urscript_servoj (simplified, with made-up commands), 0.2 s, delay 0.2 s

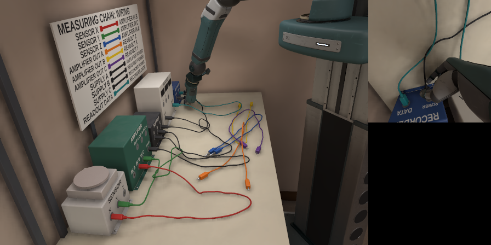R joints 69 87 66 -3 -159, 275 -641 44, 11 -91 -41, 15 42 -89, 12, tips 15 28 124, 15 66 126, 6 44 74. Torso joints 849. Base. Camera 711 651 567, -28 -86 -44, -93 35 -9
servoj([1.2082, 1.5156, 1.1515, -0.0500, -2.7745])
rq_move(224)
set_thumb([0.015, 0.028, 0.124])
set_index([0.015, 0.066, 0.126])
set_middle([0.006, 0.044, 0.074])
set_torso([0.849])
set_base([0.000, 0.000, 0.0000])

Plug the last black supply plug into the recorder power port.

servoj([1.2084, 1.5151, 1.1524, -0.0509, -2.7745])
rq_move(255)
set_thumb([0.015, 0.037, 0.125])
set_index([0.016, 0.055, 0.126])
set_middle([0.006, 0.044, 0.075])
set_base([0.000, 0.000, 0.0002])
